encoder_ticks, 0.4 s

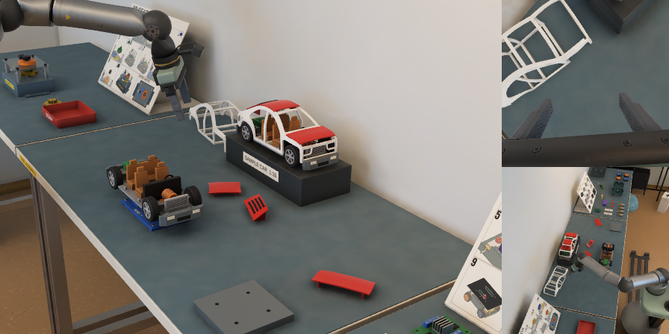R joints -46 66 -79 86 73 67 0, 683 34 122, 28 -4 -96, -60 -79 -14, 91. Torso joints 525. Base. Camera -82 -1468 671, 50 77 -39, 84 -54 0
1527,2795,1155,3028,2877,2810,2051,91,525,0,0,2048

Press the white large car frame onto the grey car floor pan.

1588,2854,1176,2799,2887,2769,1968,91,525,0,0,2048
